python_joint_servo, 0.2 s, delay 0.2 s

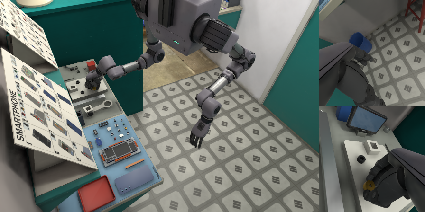R joints -17 -5 114 -35 -76 59, 341 -336 896, 1 1 -100, 52 -86 0, 17, tips 15 30 124, 22 63 125, 5 62 125, -12 42 56, -28 40 51. L joints -57 7 126 0 -51 0, 82 305 826, -33 10 -94, -94 7 34, 96, tips 15 12 123, 26 -105 124, 5 -106 125, -16 -106 122, -40 -102 103. Torso joints 569. Base. Camera 794 649 1857, -50 -47 -73, -72 69 5
right.servo_j([-0.301, -0.081, 1.987, -0.615, -1.328, 1.037])
right.gripper.move(0.017)
right.move_thumb(0.015, 0.030, 0.124)
right.move_index(0.022, 0.063, 0.125)
right.move_middle(0.005, 0.062, 0.125)
right.move_ring(-0.012, 0.042, 0.056)
right.move_little(-0.028, 0.040, 0.051)
left.servo_j([-1.002, 0.120, 2.199, -0.008, -0.896, -0.002])
left.gripper.move(0.096)
left.move_thumb(0.015, 0.012, 0.123)
left.move_index(0.026, -0.105, 0.124)
left.move_middle(0.005, -0.106, 0.125)
left.move_ring(-0.016, -0.106, 0.122)
left.move_little(-0.040, -0.102, 0.103)
torso.move(0.569)
base.move(0.000, 0.000, 0.000)

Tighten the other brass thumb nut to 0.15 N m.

right.servo_j([-0.059, -0.128, 1.746, -0.771, -1.820, 1.721])
right.gripper.move(0.004)
right.move_thumb(0.015, 0.031, 0.124)
right.move_middle(0.005, 0.061, 0.125)
right.move_little(-0.027, 0.039, 0.051)
left.servo_j([-1.004, 0.123, 2.200, -0.005, -0.896, 0.000])
